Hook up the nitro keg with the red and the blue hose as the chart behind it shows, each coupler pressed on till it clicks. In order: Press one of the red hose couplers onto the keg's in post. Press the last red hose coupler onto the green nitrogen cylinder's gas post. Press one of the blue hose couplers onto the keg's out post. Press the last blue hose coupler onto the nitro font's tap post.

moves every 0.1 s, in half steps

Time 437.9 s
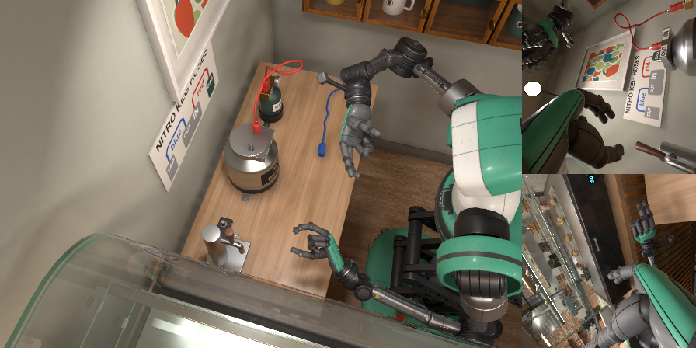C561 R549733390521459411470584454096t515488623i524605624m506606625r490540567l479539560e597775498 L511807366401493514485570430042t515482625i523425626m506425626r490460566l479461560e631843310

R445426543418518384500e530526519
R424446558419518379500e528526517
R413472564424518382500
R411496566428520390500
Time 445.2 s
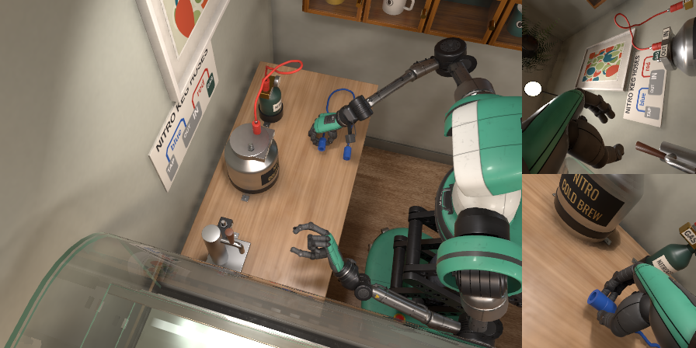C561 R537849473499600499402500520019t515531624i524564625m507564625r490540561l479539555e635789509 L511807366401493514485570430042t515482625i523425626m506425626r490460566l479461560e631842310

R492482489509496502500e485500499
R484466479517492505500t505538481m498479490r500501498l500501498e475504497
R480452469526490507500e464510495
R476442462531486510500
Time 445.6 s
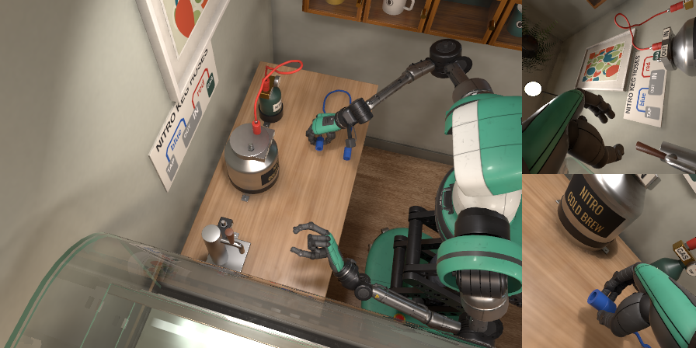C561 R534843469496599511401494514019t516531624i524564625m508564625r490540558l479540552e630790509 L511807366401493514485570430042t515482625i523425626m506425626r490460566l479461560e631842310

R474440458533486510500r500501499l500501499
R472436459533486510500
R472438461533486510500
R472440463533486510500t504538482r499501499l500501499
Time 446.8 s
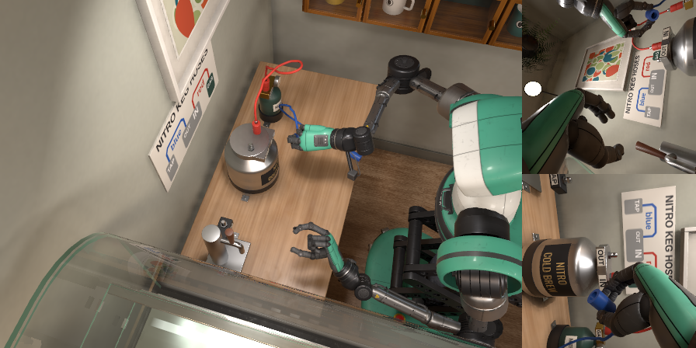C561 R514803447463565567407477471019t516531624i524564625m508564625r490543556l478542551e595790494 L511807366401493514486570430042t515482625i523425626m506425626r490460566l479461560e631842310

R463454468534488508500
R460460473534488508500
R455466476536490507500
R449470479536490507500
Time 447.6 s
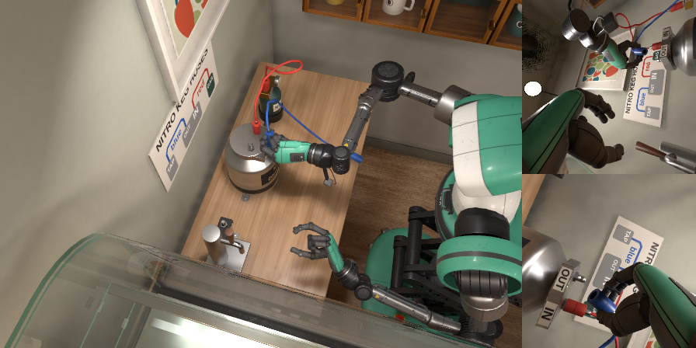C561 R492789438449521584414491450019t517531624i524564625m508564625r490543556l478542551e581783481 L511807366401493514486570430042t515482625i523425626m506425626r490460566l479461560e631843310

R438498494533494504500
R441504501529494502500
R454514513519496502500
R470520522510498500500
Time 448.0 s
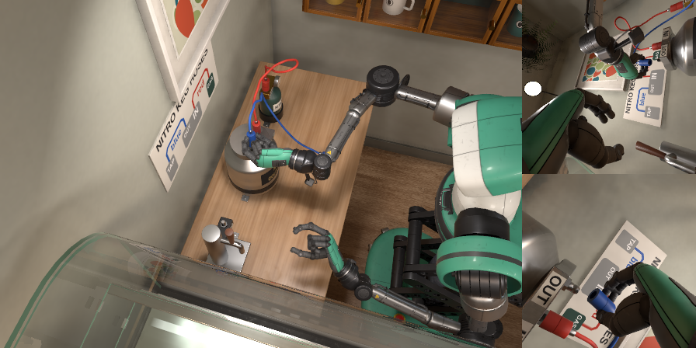C561 R479789438447502585415500447019t517530624i524564625m508563625r490543556l478542551e577782476 L511807366401493514486570430042t515482625i523425626m506425626r490460566l479461560e631843310

R485514517
R496504509
hold
R502500500
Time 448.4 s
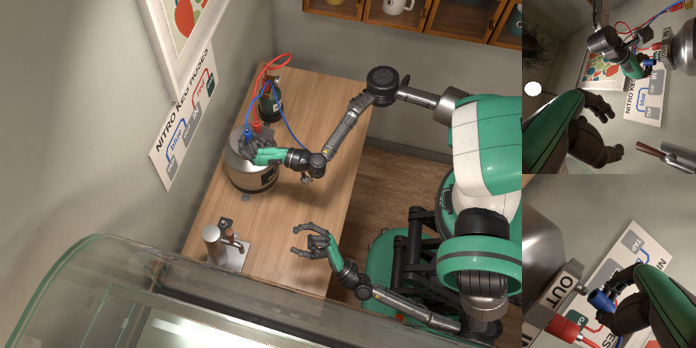C561 R477791440446501584416501446019t517530624i524564625m508563625r490543556l478542551e578782477 L511807366401493514485570430042t515482625i523425626m506425626r490460566l479461560e631843310

hold
Rt501538482r500501500
hold
hold
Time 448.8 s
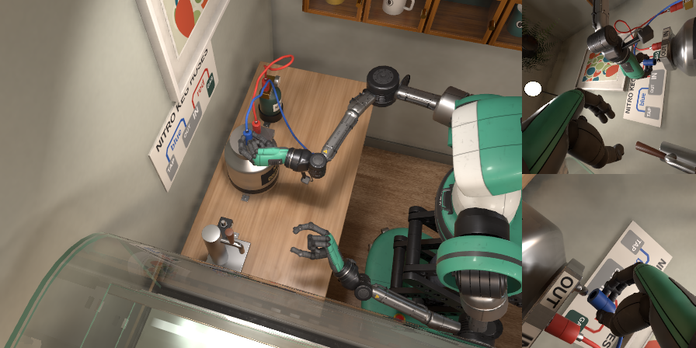C561 R478791440446501584416501446019t517530624i524564625m508563625r490543556l478542551e578783477 L511807366401493514485570430042t515482625i523425626m506425626r490460566l479461560e631843310

hold
hold
hold
hold
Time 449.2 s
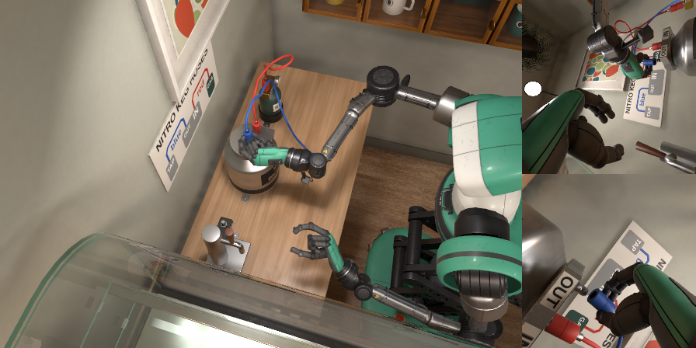C561 R478791440446501584416501446019t517530624i524564625m508563625r490543556l478542551e578783477 L511807366401493514485570430042t515482625i523425626m506425626r490460566l479461560e631843310

hold
R504502497509500506500
R506506497516500511500
R506510497521498514500
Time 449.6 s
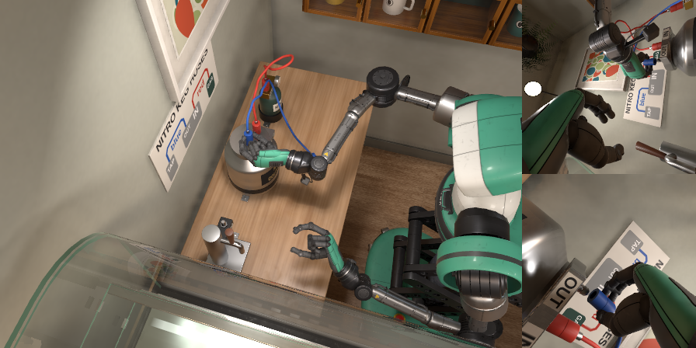C561 R478791440446494584416500446019t517530624i524564625m508563625r490543556l478542551e578783477 L511807366401493514485570430042t515482625i523425626m506425626r490460566l479461560e631843310

R506510497523500514500e499502496
R506512499516500509500
R504510499507500505500
R500514500502500502500
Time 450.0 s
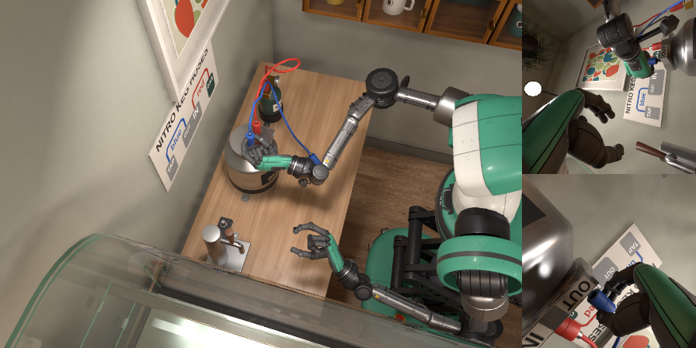C561 R479793440447480583416500446019t517530624i524564625m508563625r490543556l478542551e578784476 L511807366401493514485570430042t515482625i523425626m506425626r490460566l479461560e631842310

R498514498t500537482i497482493
hold
R500502500
hold
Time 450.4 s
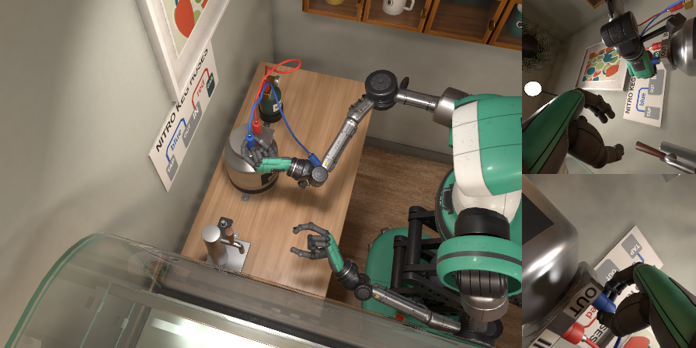C561 R479795439447480582416500446019t516530624i523564625m508564625r490543556l478542551e578785475 L511807366401493514486570430042t515482625i523425626m506425626r490460566l479461560e631842310

hold
hold
R500508502502500500500
R500516502
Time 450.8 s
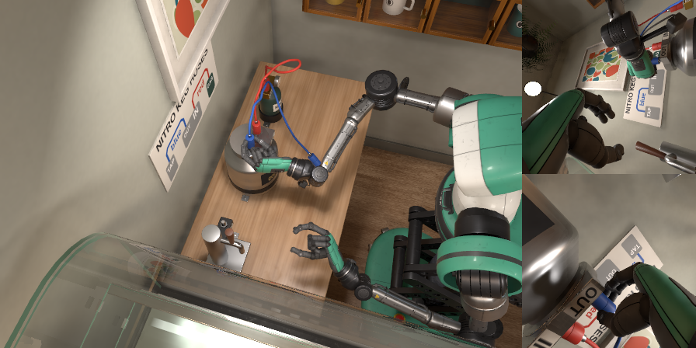C561 R479796439447480582416501446019t516530624i523564625m507564625r490543556l478542551e578786476 L511807366401493514485570430042t515482625i523425626m506425626r490460566l479461560e631842310

R500522502
R500528502500500500500
R501530504m498479489
R501534504
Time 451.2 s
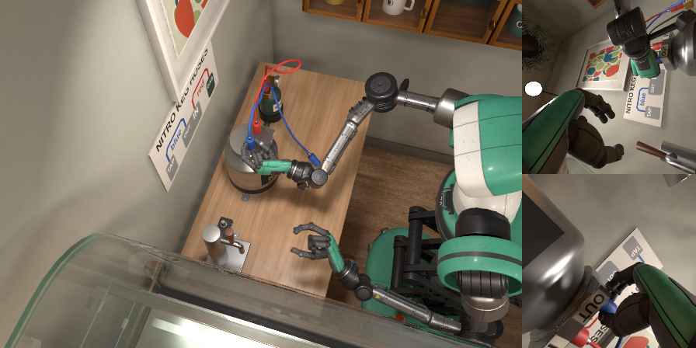C561 R479798439447478582416499446018t513531624i523564625m507565625r490543556l478542551e578787475 L511807365401493514485570430042t515482625i523425626m506425626r490460566l479461560e631842310

R501532504
R501524504t507536483m496477488
R503508504
R502498502t509538481m496480490
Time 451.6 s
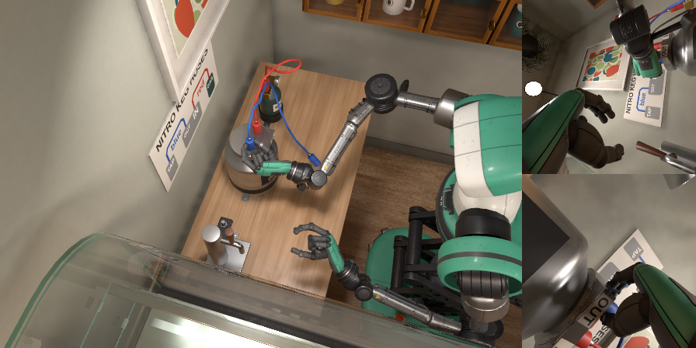C561 R479800439447478582416499446018t511531624i523564625m508565625r490543556l478542551e578788475 L511807365401493514485570430042t515482625i523425626m506425626r490460566l479461560e631842310

R502496502
hold
hold
Rt506538482m500480491
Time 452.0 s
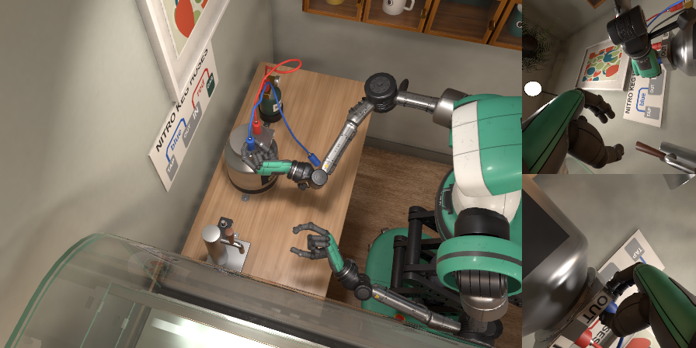C561 R479799440447479582416501446019t513531624i522565625m505565625r490543556l478542551e578788475 L511807366401493514485570430042t515482625i523425626m506425626r490460566l479461560e631842310

hold
hold
hold
R500498500t503529488i499485495m500484494
R503498495t501510497i500495499m500494498e495494497
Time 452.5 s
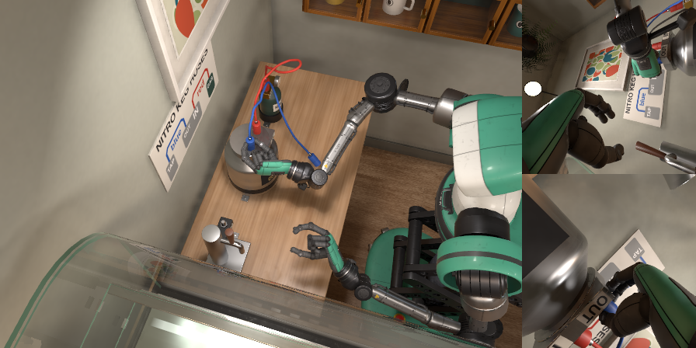C561 R479799440447479582416501446019t513531624i523565625m505565625r490543556l478542551e578788475 L511807366401493514485570430042t515482625i523425626m506425626r490460566l479461560e631842310

R514496477t500499500i500501500m500501500e492494491
R530494455500500498500t500499500i500501500m500501500e491500485
R554498441495502493500t500498500i500501500m500502500e493506483
R565504445489504488500t500492500i500507500m500506500r500499502l500499501e495508487
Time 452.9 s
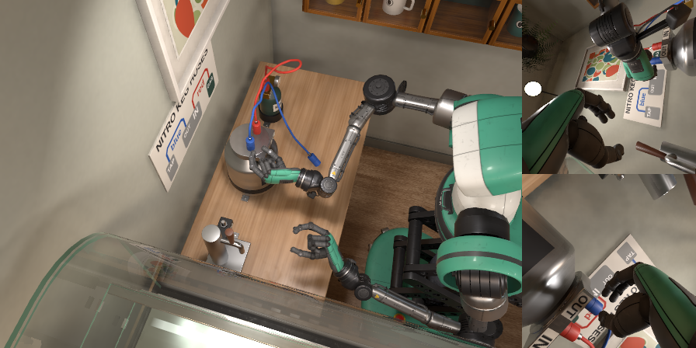C561 R487799431447483583415502447022t513530624i523567625m505566625r490543556l478542551e576788473 L511807366401493514485570430042t515482625i523425626m506425626r490460566l479461560e631842310

R566510463482506483500t501487500i500512500m501511500r500498506l501497503e499510496
R566518483479508478500t502490500i501509500m501508500r500499504l501498506e505512505
R564522496477508474500i501504500r500497504l501499504e511514512
R565526499477508474500i501499500r500498504l500500502e513514514
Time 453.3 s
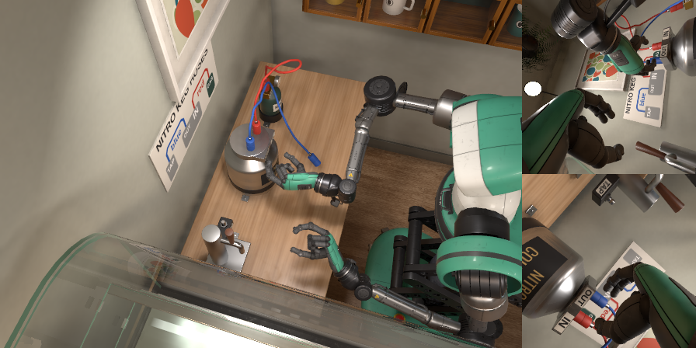C561 R501804427450505586414508450042t515519624i524576625m506575625r490540561l479540556e577790474 L511807366401493514485570430042t515482625i523425626m506425626r490460566l479461560e631842310

R562536506477508474500l500500502
R560546515476506472500
R558556523478506470500r500500502
R555562530480506471500l500500502
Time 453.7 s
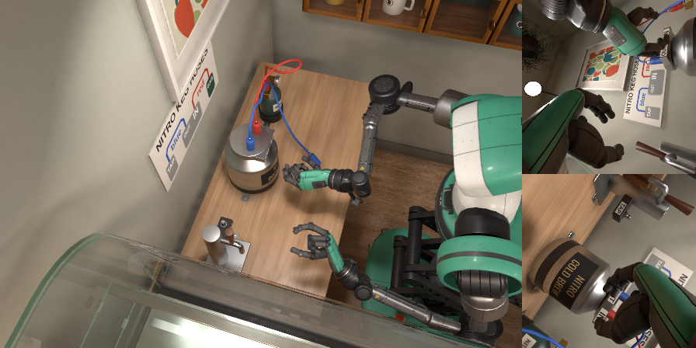C561 R514816431457529586415518451042t515518624i524575625m506575625r490539565l478540558e582795479 L511807366401493514485570430042t515482625i523425626m506425626r490460566l479461560e631842310

R553566532480504471500r500501501
R552570535480504471500r500501501e543518541
R550572537480504471500
R550572537480504471500
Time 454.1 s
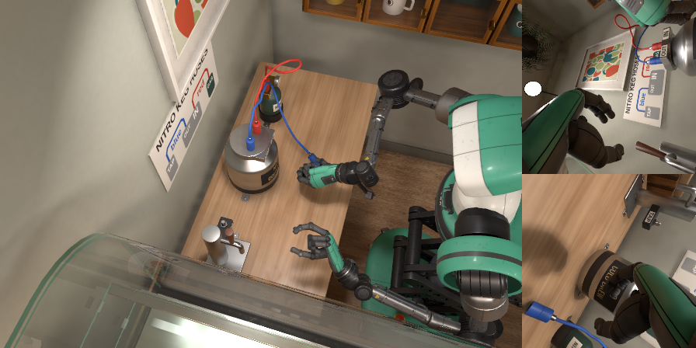C561 R525832438467549581418528450042t515518624i524575625m506575625r490540566l478540559e592799487 L511807366401493514485570430042t515482625i523425626m506425626r490460566l479461560e631842310

R544570538481502473500
R536564540485502476500
R520552539491502485500
R505536536495502493500
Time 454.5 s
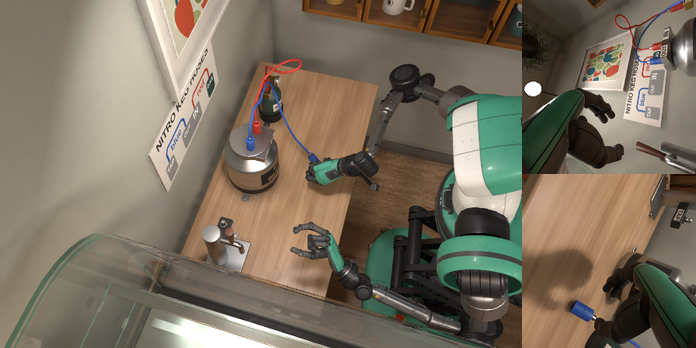C561 R532845446476560576422535448042t515518624i524575625m506575625r490540566l478540559e602801495 L511807366401493514485570430042t515482625i523425626m506425626r490460566l479461560e631842310

R500518522
hold
R500500500
hold
R498502502
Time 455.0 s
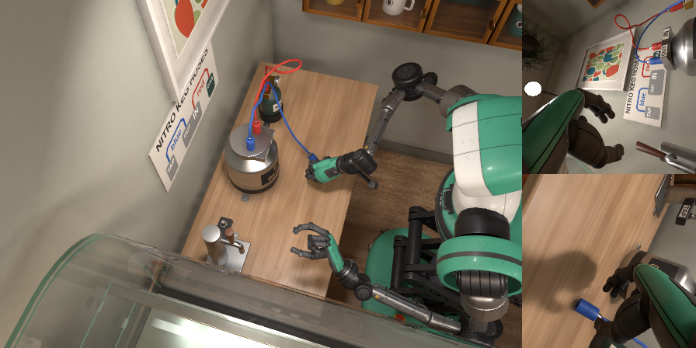C561 R532847448477561576422535448042t515518624i524575625m506575625r490540566l478540559e604801496 L511807366401493514485570430042t515482625i523425626m506425626r490460566l479461560e631842310

R496516519
R492528534500500498500
R491530538
R492526534
